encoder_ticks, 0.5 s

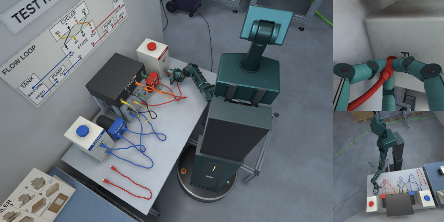R joints -36 25 62 36 -71 -16, 478 441 862, 39 85 -36, 62 4 79, 11, tips 0 -14 151, 12 7 151, -11 7 151. Torso joints 705. Base. Camera -508 114 2055, 47 18 -86, 25 -97 -6
1643,2330,2758,2459,1235,1862,11,0,-14,151,12,7,151,-11,7,151,705,0,0,2048

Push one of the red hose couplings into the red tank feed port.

1624,2368,2701,2458,1266,1865,21,0,12,135,-19,-11,126,18,-11,127,705,0,0,2048
